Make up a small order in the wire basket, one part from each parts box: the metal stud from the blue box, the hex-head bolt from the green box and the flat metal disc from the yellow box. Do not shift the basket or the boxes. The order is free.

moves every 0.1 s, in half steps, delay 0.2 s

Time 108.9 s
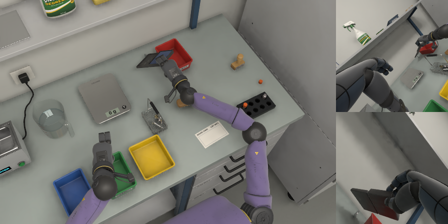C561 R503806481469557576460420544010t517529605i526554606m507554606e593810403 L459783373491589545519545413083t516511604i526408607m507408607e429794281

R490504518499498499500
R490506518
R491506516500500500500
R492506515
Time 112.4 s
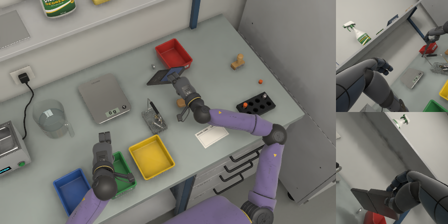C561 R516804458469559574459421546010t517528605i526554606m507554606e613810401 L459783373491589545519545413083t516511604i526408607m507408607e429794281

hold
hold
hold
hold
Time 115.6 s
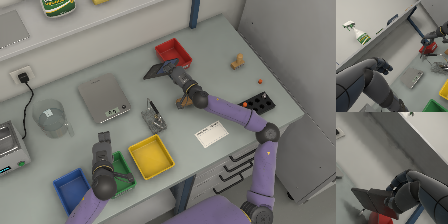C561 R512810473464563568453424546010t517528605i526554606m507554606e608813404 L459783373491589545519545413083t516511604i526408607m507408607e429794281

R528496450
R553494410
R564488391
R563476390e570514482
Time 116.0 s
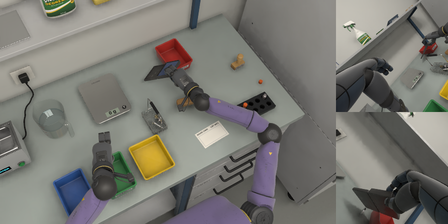C561 R514811469464564568453424546010t517528605i526554606m507554606e612814403 L459783373491589544519545413083t516511604i526408607m507408607e429794281

R554466406t503524490e549516487
R539460435e524512494
R522462460e506506500
R513474477
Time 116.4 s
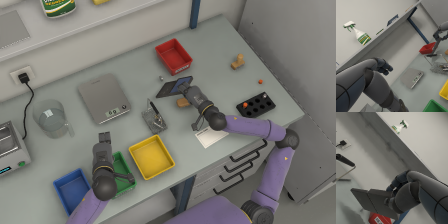C561 R527807446463563568454424546010t517528605i526554606m507554606e628816399 L459783373491589545519546413083t516511604i526408607m507408607e429794281

R508484485
hold
hold
hold
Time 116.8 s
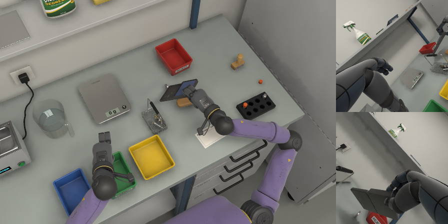C561 R531802441464564568453424546010t517528605i526554606m507554606e630817398 L459783373491589545519545413083t516511604i526408607m507408607e429794281

R501496499
hold
hold
hold
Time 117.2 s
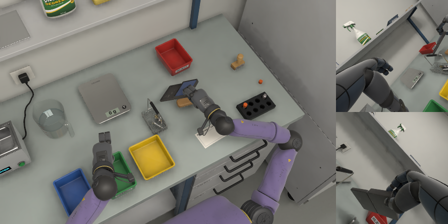C561 R531801441464564568453425546010t517528605i526554606m507554606e630817398 L459783373491589545519545413083t516511604i526408607m507408607e429794281

hold
hold
hold
hold
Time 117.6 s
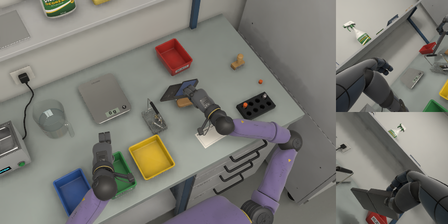C561 R531801441464564568453425546010t517528605i526554606m507554606e630817398 L459783373491589545519545413083t516511604i526408607m507408607e429794281

hold
R500498497 L503496497
L503492497e495504514
L501486496e493506520
R501498499e499492499 L501484496e493502520
Re499490499 L501480496e495498517
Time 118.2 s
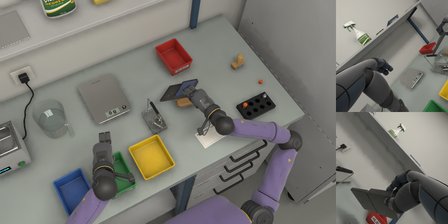C561 R531801441464564568453425546010t517528605i526554606m507554606e630816398 L459782373491589545519546413083t516511604i526408607m507408607e429794282

Re500488497 L503476497e498492514
R500500497e500486497 L503472497e501490514
Re501482496 L503468497e502486513
Re501482496 L500466497e504482511
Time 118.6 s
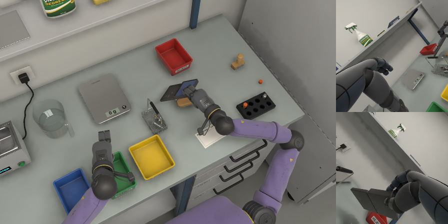C561 R531801441464564568453425546010t517528605i526554606m507554606e631814397 L459778372491589545519546413083t516511604i526408607m507408607e428793284

Re501480496 L501464496e503480508
Re502478494 L503462497501500501500e505478510
Re501476493 L501460499e506476511
R501500499e500478494 L500456497e508474509
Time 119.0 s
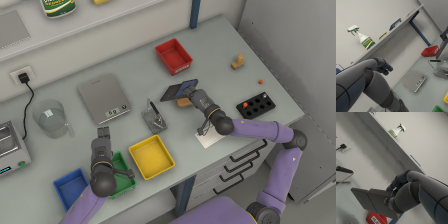C561 R531802441464564568453425546010t517528605i526554606m507554606e632810396 L459771372491589545519546413083t516511604i526408607m507408607e429789286

Re500478494 L500454497e509472508
Re500476494 L501454499e510470509
R501498496e498474493 L501456499e510470509
Re498474493 L500454497e512470508
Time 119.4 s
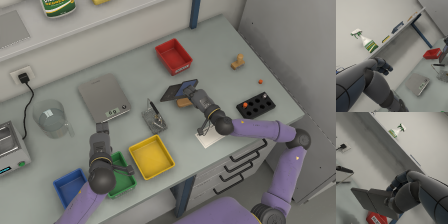C561 R531802441464564568453424546010t517528605i526554606m507554606e633804394 L459762372490589545519546413083t516511604i526408607m507408607e431782287

Re497478495 L500456497e512472508
Re496480496 L500460500e510474509
Re497478495 L500460500e510472506
Re497478495 L500460497e510470506
